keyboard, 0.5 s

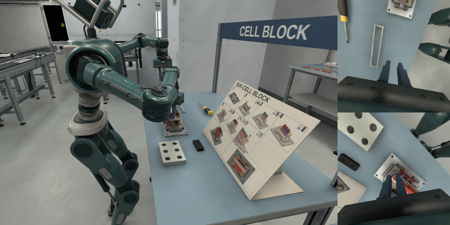R 11 388 807, 0 100 0, -90 0 44, 12. L -39 283 1122, 0 100 0, -98 0 -18, 20. Base. Camera 484, 0 42 91, 100 1 0

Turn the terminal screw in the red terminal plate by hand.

R> d5 w1 q63 x1
